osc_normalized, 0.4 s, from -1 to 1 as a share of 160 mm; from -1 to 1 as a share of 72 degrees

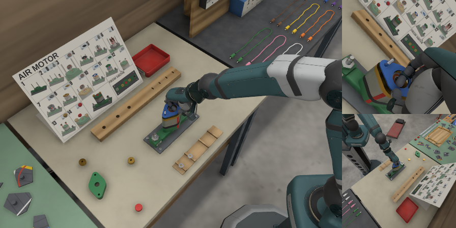R 472 -362 129, -3 -2 -100, 77 -64 -1, 1, tips 17 34 107, 19 55 108, 7 45 64. Base. Camera 514 238 964, -2 -58 -82, -100 3 0

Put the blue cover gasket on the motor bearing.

[0.000, -0.001, -0.013, 0.000, 0.000, 0.000, 0.90, -0.002, -0.040, 0.019, -0.001, 0.042, 0.013, 0.000, 0.000, 0.000, 0.000, 0.000, 0.000]
